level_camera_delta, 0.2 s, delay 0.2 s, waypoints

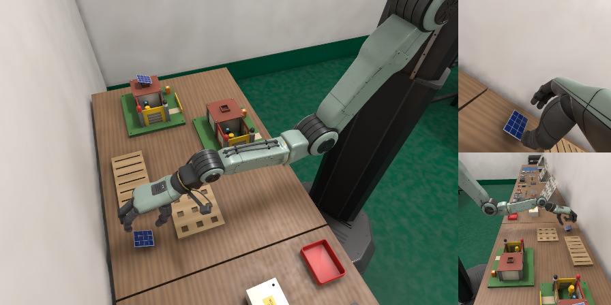R -233 782 416, -35 93 -10, -90 -36 -26, 64, tips 19 15 149, 31 98 150, 9 98 150, -13 48 80. Base. Camera 1675, 1 75 66, 100 -1 0

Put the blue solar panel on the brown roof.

R491521484499500502501t500500500i500500500m500500500r500500500 B500500500
